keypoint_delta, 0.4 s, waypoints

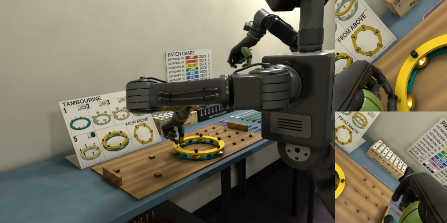R 311 95 1157, 1 100 0, -69 1 72, 14, tips 17 26 106, 17 68 108, 7 44 74, -10 40 66, -21 39 60. L 9 381 1047, -1 100 0, 58 0 -81, 2, tips 17 -34 106, 18 -58 108, 7 -44 63, -10 -42 56, -22 -41 51. Base. Camera 439, -2 22 98, 100 7 0

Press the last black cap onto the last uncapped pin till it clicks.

R500500500503500496496500503t500499500i500500500m500500500r500500500l500500499 L500502500500501505505501497t500495498i501507496m500500501r500500500l500500500 B500500500
